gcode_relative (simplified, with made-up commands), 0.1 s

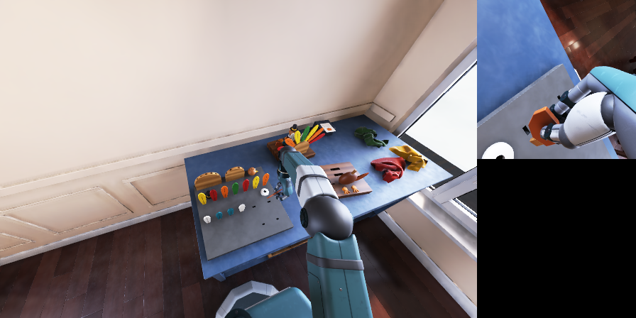R 284 543 123, -28 27 -92, 12 -94 -31, 2, tips 14 37 125, 21 53 126, 4 55 125. Base. Head 70 50. Camera -34 246 855, 22 60 -77, 94 -34 0

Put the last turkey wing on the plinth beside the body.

G91 G1 X-3.2 Y-0.5 Z5.7 A3.7 B0.3 C7.0 S0.0
